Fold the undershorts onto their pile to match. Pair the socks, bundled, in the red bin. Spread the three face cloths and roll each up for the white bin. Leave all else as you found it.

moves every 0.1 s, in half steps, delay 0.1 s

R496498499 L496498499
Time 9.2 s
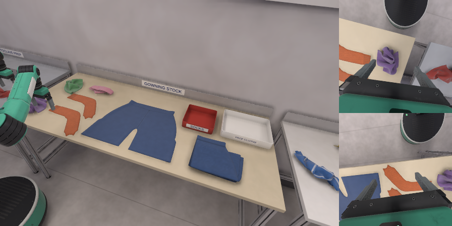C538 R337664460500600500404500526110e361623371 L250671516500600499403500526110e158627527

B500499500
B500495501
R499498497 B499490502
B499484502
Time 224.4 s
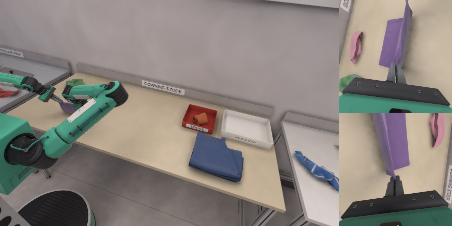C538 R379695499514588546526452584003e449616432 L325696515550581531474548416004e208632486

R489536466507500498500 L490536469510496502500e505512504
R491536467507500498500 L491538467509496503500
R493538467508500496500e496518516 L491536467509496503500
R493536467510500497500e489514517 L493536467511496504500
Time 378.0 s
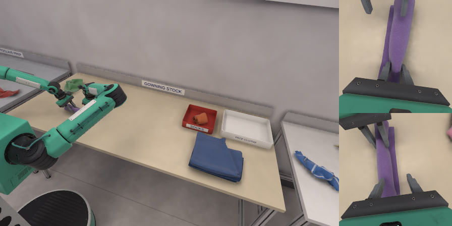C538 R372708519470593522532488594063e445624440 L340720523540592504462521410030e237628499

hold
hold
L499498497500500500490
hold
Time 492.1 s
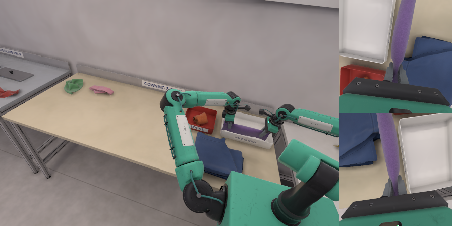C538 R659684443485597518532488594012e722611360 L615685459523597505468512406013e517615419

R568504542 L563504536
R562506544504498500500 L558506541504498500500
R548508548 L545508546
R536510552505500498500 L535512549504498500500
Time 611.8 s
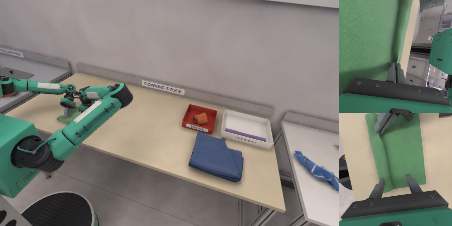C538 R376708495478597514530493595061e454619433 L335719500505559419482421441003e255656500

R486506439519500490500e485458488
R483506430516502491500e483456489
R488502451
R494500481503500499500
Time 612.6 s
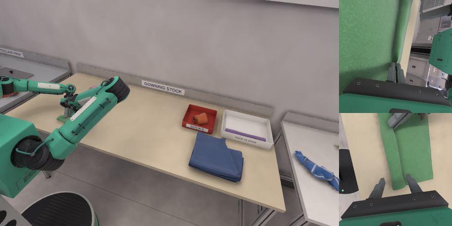C538 R373709483485595527529478593061e451609430 L335719499505559419482421441003e255656500

L497488490
L494480483500500500529
L494478483
L496482488499500502519
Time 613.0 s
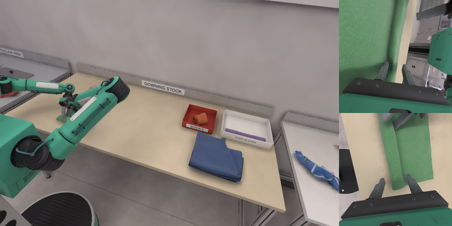C538 R373709483485595527529479593061e452609430 L334716497505559419482421441039e253655499

L498484493
L499490497500500500504
L502494507508500496500
L505496517515500495503
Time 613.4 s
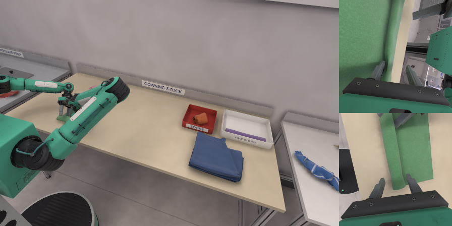C538 R373709483485595527529479593061e452609430 L334714497505559419482421441061e252653499

L507496522517500494500
L509498522519500494500
L506496517522500493500
L505490510526500493500
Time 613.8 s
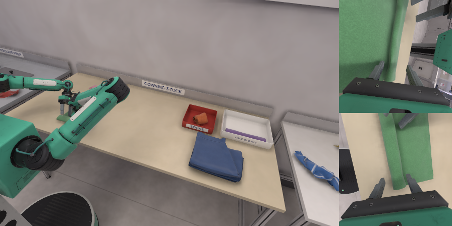C538 R373709483485595527529479593061e452609430 L335713502508570429478432430064e251650499

L502486507527500491500e481466493
L502484507527500491500e479468492
L502486507529500491500
L502486505529500491500
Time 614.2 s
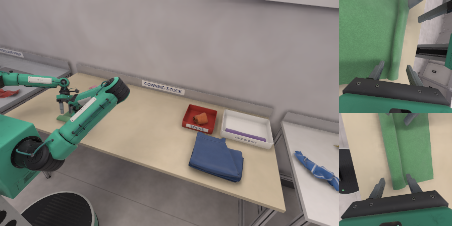C538 R373709483485595527529479593061e452610430 L336711503513581443474447419064e247645498

L500492504529500491500
L500494504528500493500
L500494504527500495500
L500494504527500495497
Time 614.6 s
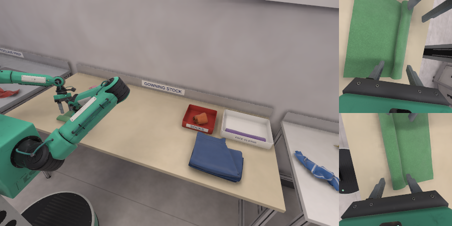C538 R373709483485595527529479593061e452609430 L336710505517590461472466410064e241640495

L498496506528500493500
L496496505528500493500
L497496503528500493500e485478490
L497496503528500493500
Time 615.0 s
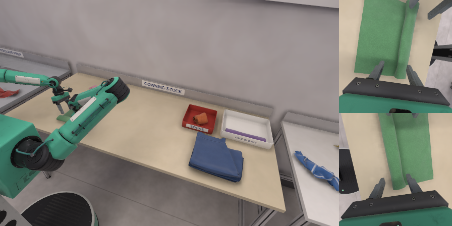C538 R373709483485595527529479593061e452610430 L336709506521596480470487405064e237636493

L497496503528502493500
L495496502527502495500
L491500490525500496500
L486502474520498497500
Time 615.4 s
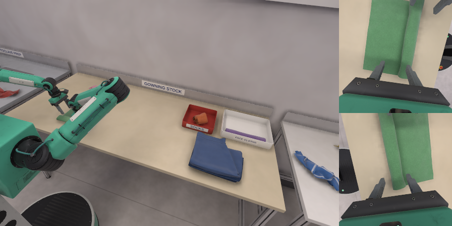C538 R373709483485595527529479593061e452609430 L335709507525597499469507405061e233632491

L481506454520498497500
L478506445520500499500
L487504459511500498500e490490492
Le499494497
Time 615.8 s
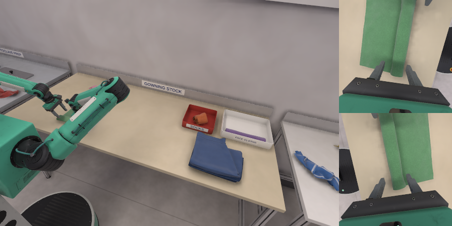C538 R373709483485595527529479593061e452609430 L331710497527595513470522407061e227629488

L501498498500500500500
hold
R500500500 L499500497
R503514510498500499500 L499514497499500502500
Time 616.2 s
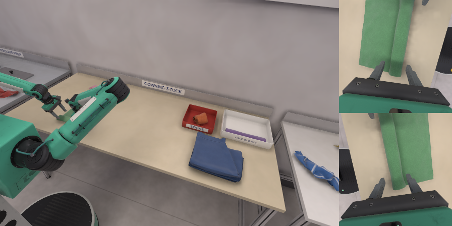C538 R373709483485595527529479593061e452610430 L331710497527595513470522407061e227628487

R508530520 L501530498497500501500
R506538517 L502538501
R502536505500500500497e504534518 L500538500500500500497
R499530497 L499530497
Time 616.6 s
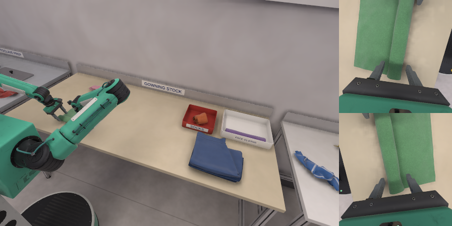C538 R374716486485596525529480593060e451613433 L331717498527596512470520407060e228631489

R499522497500500500488 L499522497500500500487
R499514497 L501514498
R501506498500500500491 L501506498500500500490
R501502498 L501502498500500500490
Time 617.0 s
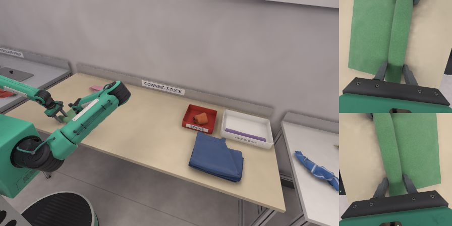C538 R374720486485596525529480594037e451618435 L331721498527596512470520407036e229634490

hold
hold
R501500498502500501490 L499500497500500500493
R501500498502500501490
R499500497500500500500 L501500498
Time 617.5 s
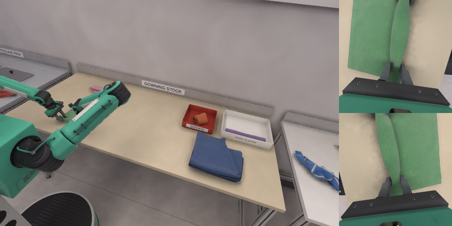C538 R374721486485596526529480593027e451618435 L331722498527596512470520407028e229634490

R499500497 L501500498
hold
R501500498500500500492 L501500498500500500492
hold
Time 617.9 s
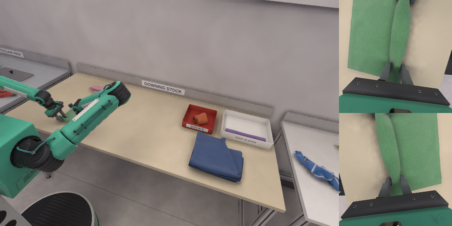C538 R374721486485596526529480593027e451618435 L331722498527596512470520407028e229635490

hold
hold
R501500498500500500495 L499500497502500501494
hold
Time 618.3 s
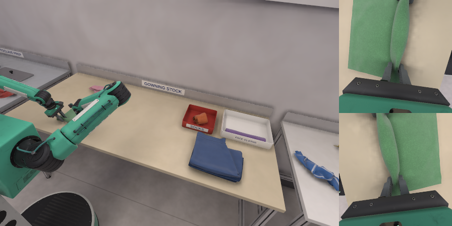C538 R374721486485596526529480593020e451618435 L331722498527596512470520407020e229635490

R501498498500500500494 L501498498500500500495
R501496498 L501496498
R501496498500500500494 L501496498500500500496
R501496498 L499496497
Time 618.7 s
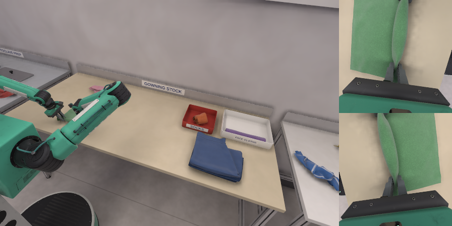C538 R374721486485596525529480593012e452618435 L331721497527595512470521407011e229634490

R501496498 L499496497
hold
L501498498500500500497
hold
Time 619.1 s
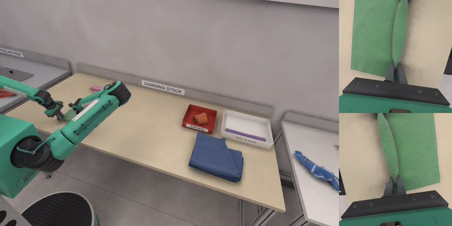C538 R374720486485596525529480594009e452618435 L331721497527595513470521407008e229634490

hold
R501498498490500503500 L500496500490500505500
R501496498479500505500 L500494500478500509500
R502494501474500507500 L502494501473500509500
R500494500474500507500 L500496500474500507500
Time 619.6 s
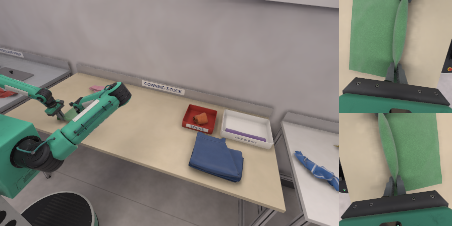C538 R374720486483597518529487595008e452619435 L331720498524597505470513405008e230634490

R500494500476500508500 L500496500476500508500
R501494498476500508500 L500494500476500508500e520508510
R501494498473500509500 L500494500473500509500
R499496497473500509500 L500496500473500509500
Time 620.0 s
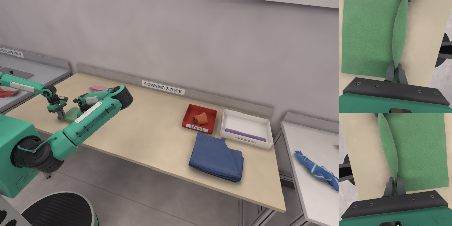C538 R374719486477597500530507595008e454625436 L331720498519597487470493405008e233636492

R501498498474500507500 L500496500474500507500
R500496500474500507500 L501496498474500507500
R500496500474500507500 L501496498473500509500
R501496498476500508500e489526517 L500498500473502509500
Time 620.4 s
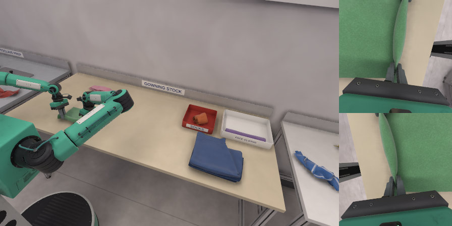C538 R374718487471594481529527592008e454632439 L331719498513594469471473408008e237639494

R501498498476500508500 L500496500474502507500
R501498498473500509500 L500496500474500507500
R501496498473500509500 L500496500475500510500
R500496500474500507500 L500496500475500510500
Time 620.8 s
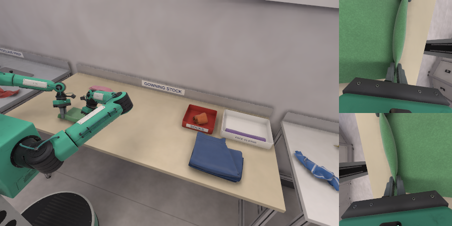C538 R374718487466587464526546585008e452637442 L331719499508587451473455415008e243643496

R500496500474500507500 L500496500473500509500
R500496500471500509500 L500498500471500509500e539522510
R501498498471500509500 L501498503471500509500
R501500498473500509500 L501500503473500509500
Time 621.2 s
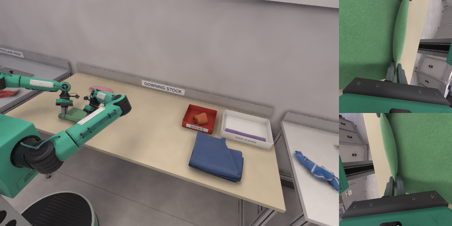C538 R374717487460576448523563574008e449644445 L331718499502576435476437426008e249647498

R501502498473500509500 L500502500473500509500
R500502500474500507500 L500500500473500509500
R500500500483498505500 L500500500483500506500
Re486506510
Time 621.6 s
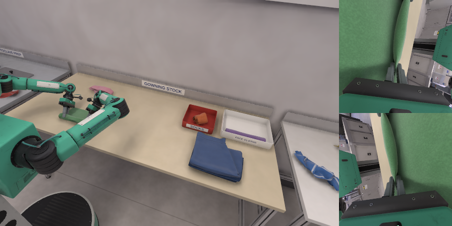C538 R374718487456561435519578560008e445651449 L332719500498562421481423440008e256653500

hold
hold
hold
R501500498
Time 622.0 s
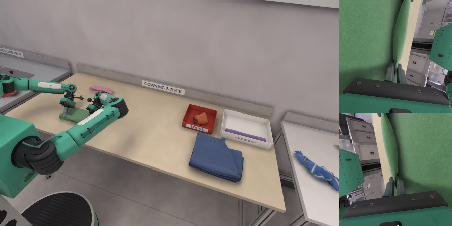C538 R374718487456560433518579559007e444651450 L332719500498560420482421441008e257654500

R498494493500500500514
R497486484
R496480482500500500526
R497480486
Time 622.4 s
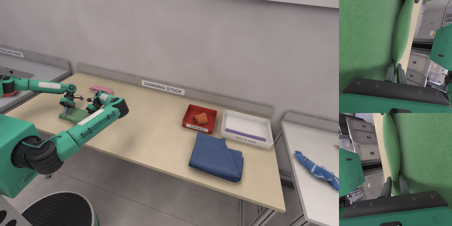C538 R374716486456560433518579559032e445650449 L332719500498560420482421441008e257654500

R498484493498500499518
R500486496
R499490502504500500503
R504494512512500496500
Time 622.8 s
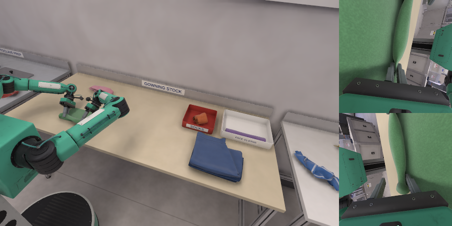C538 R373713485456559433518579558061e446649448 L332719500498560420482421441008e257654500

R506498519517500495503
R507500522517500494500
R508498520519500494500
R505492515524500492500
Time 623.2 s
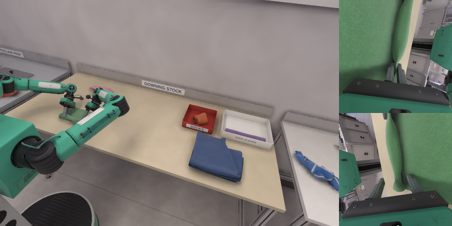C538 R375713489459569440521571567064e446646448 L332719500498560420482421441008e257654500

R503490510529502491500e511464487
R502486507529502491500e512462485
R502484505529500491500e513464483
R502486505527500491500e510468485
